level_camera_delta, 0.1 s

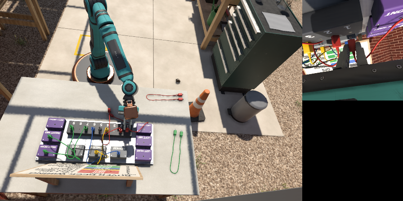R 4 961 399, 0 52 -85, 100 0 0, 16. Camera 1889, 12 85 52, 99 -14 0

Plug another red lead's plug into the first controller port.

R501502501500500500485
